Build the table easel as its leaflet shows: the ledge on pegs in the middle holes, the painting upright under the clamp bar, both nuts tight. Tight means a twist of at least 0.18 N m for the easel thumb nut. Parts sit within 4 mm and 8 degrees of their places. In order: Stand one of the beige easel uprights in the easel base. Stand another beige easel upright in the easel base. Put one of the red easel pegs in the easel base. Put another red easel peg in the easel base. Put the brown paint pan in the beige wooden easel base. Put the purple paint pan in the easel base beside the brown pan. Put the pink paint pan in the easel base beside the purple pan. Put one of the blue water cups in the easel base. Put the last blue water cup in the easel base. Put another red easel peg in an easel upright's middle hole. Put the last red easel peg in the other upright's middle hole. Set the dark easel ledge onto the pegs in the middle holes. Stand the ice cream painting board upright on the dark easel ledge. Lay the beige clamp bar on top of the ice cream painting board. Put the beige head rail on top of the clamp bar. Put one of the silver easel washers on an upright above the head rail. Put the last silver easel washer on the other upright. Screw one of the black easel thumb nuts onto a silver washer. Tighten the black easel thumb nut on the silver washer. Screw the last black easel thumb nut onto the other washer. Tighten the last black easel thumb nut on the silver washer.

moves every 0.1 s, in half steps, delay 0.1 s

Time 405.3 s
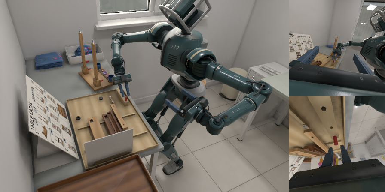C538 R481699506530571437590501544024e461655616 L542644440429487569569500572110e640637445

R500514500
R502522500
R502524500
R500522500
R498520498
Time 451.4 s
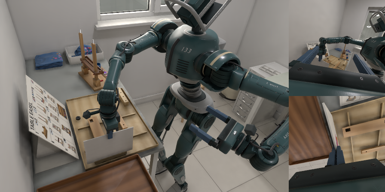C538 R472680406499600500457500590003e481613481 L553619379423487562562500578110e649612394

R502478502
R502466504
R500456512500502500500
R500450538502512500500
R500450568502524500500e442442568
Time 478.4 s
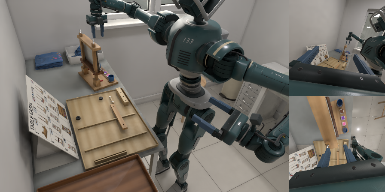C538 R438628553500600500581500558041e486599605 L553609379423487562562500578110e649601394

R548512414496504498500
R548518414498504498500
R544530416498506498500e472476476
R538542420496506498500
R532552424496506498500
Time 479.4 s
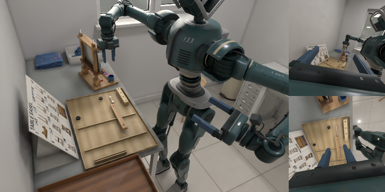C538 R458650512503600496587500550040e469592588 L553609379423487562562500578110e649601394

R526562432496506500500
R526564432496506498500
R526566432496506498500
R524566432498506500500e462512422
R524570436498506500500
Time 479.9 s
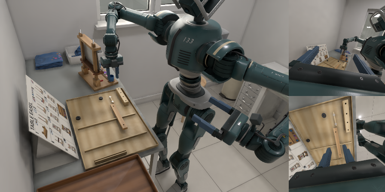C538 R465666494504600494589500545036e458594569 L553609379422487562562500578110e649601394

R522576442496506500500
R516584452
R512590462498502500500
R508594474e492548450
R508596480
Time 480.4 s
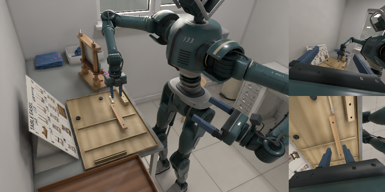C538 R470688481504600492591500542036e454605552 L553609379422487562562500578110e649600394

R506586486
R506570488
R504552490
R502536492e500516482
R502518496
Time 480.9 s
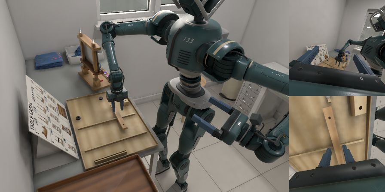C538 R472707478504600492591500542036e454614545 L553609379423487562562500578110e649601394

R500504498
hold
hold
hold
R500506500
R500512500
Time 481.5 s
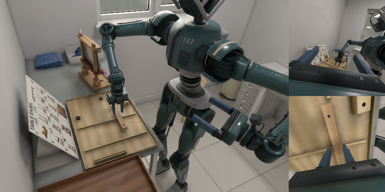C538 R472708477504600492591500542036e454614545 L553609379423487562562500578110e649601394

R502518498
R502520496
R502520496
R500518498
R500512498
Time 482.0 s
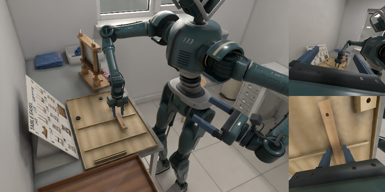C538 R472713477504600492591500542036e454617543 L553609379423487562562500578110e649601394

R500508498
R500504498
hold
hold
R500500500500500500464
hold
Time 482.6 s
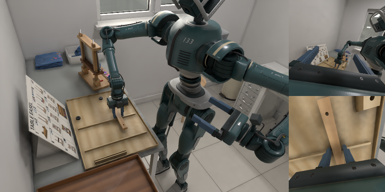C538 R472714476504600492591500542036e454618542 L553609379423487562562500578110e649601394

hold
hold
hold
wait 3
R500478500
R500454500
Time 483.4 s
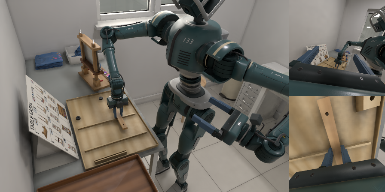C538 R472714476504600492591500542025e454618543 L553609379423487562562500578110e649601394

R500426500
R500410502e494446520
R498402504502498500500
R498404506
R498406510502496500500
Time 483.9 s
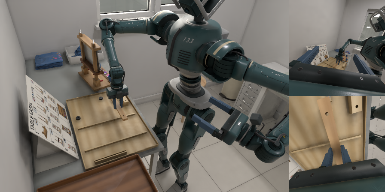C538 R472695477503600492591500542025e453607547 L553609379423487562562500578110e649601394

R496406512502494500500
R496406514e506448526
R494408512502496500500
R494406512502494502500
R494406514504494502500
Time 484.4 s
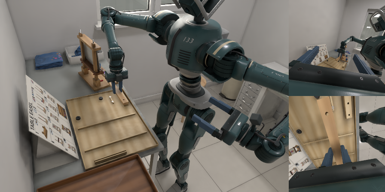C538 R471668480503600493589500546025e455592556 L553609379423487562562500578110e649600394

R492406520504496500500
R490408528502496500500
R484416540502494500500e522466548
R478424552502494502500
R470430560502496502500
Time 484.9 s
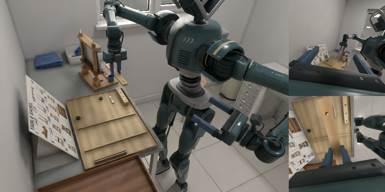C538 R468646486502600495587500550025e458584564 L553609379423487562562500578110e649601394

R466436564502496500500
R464440566504494500500
R462444568504494502500
R460452570
R458462574502496500500
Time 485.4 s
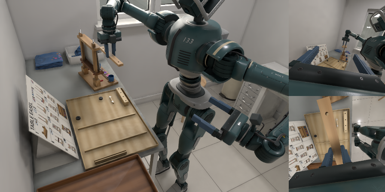C538 R460629503502600497584500554025e466583580 L553609379423487562562500578110e649601394

R454476578502496500500e532514548
R448488580502496502500
R446496580
R446500580502498502500
R446502582
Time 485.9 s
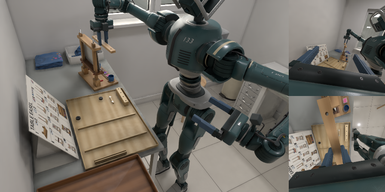C538 R447623523501600498582500557025e474589593 L553609379423487562562500578110e649601394

R446504582504498500500
R448504580
R448502578502498502500
R446500578502496502500
R446500580
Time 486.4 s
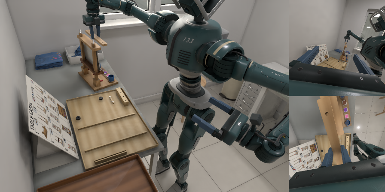C538 R433624544501600499581500558025e480594599 L553609379423487562562500578110e649601394

R446502578502498502500
R448504576502498502500
R452504568
R458504560502498502500
R468502544
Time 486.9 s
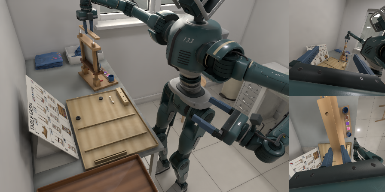C538 R418625566500600500580500560025e481596601 L553609379423487562562500578110e649601394

R478500530
R488504514
R494510504
R498514500
R500516500
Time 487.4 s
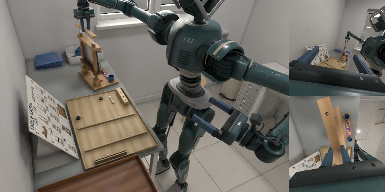C538 R414626571500600501579500561025e480596600 L553609379423487562562500578110e649601394

R502514500
R502512502
hold
hold
hold
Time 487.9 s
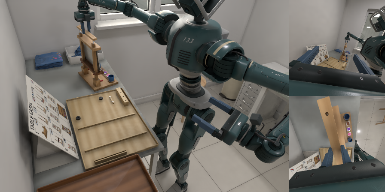C538 R414629572500600501580500561025e481597601 L553609379423487562562500578110e649601394

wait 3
R498502498
R498502498500498500500
R498502498
hold
R500502500
hold
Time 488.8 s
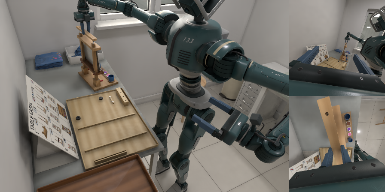C538 R414629571500600501579500561025e481596601 L553609379423487562562500578110e649601394

R500500500
hold
R500500500
R500504500
R500506500
R500506500
R500506498
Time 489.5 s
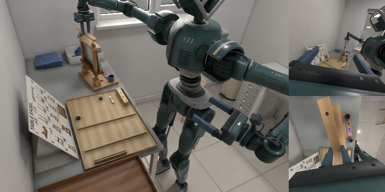C538 R414630571499600501579500561025e481597601 L553609379423487562562500578110e649601394

R500506498
R500506500
R500508502
R500508500
R500510500
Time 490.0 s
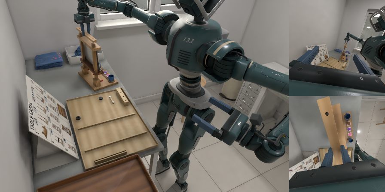C538 R414632571500600501579500561025e481597601 L553609379423487562562500578110e649601394

R500510500
R502510500
R502508500
R500508500
R498508500
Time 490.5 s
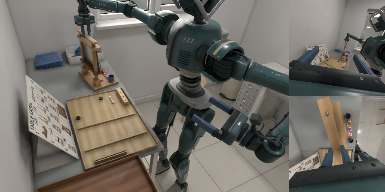C538 R414635571500600501579500561025e482598602 L553609379423487562562500578110e649601394

R500506500
hold
R500502502
R500504502
R500504500
